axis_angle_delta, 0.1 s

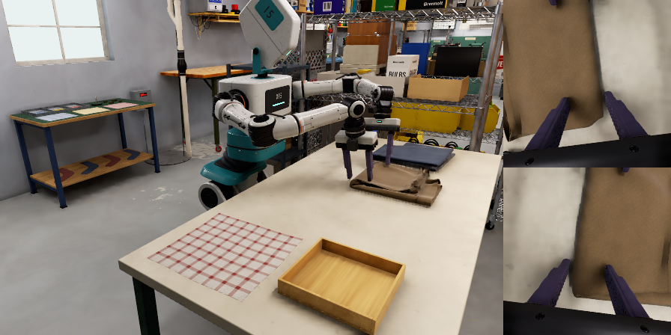R 546 -124 36, 10 23 -97, 99 -5 9, 62. L 559 67 37, 8 -24 -97, -99 5 -9, 62. Base. Camera 881 -1313 499, -52 78 -34, 84 55 -2

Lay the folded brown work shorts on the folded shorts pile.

right position: 0.0 0.0 -0.5
left position: 0.0 0.1 -0.5
base: 0.0 0.0 0.0
